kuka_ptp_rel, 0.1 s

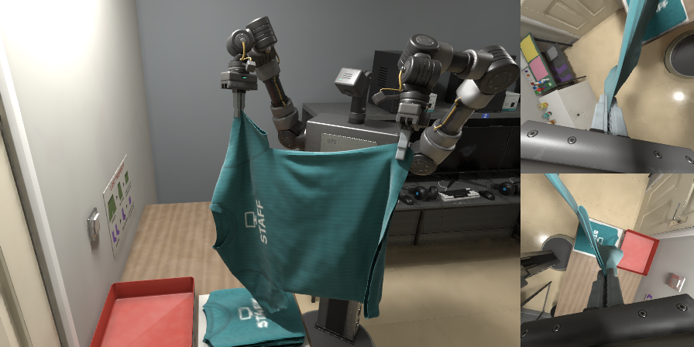R joints 163 18 -138 79 -77 64 -114, 500 -256 776, 21 12 -97, 93 -35 15, 3. L joints 160 24 -123 97 -76 41 -115, 504 235 736, 37 0 -93, -93 0 -37, 3. Torso joints 919. Base. Camera 1391 339 1025, -80 -46 -39, -51 86 2

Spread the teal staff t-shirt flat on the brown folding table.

R: PTP_REL {A1 -0.35, A2 -0.18, A3 -0.36, A4 -0.49, A5 0.14, A6 0.12, A7 -0.34}
R: GRIP(0.0)
L: PTP_REL {A1 -0.30, A2 -0.37, A3 -0.10, A4 -0.43, A5 0.06, A6 -0.08, A7 0.07}
L: GRIP(0.0)
SET_base({forward -26.4, left 0.0, turn_left 0.01})
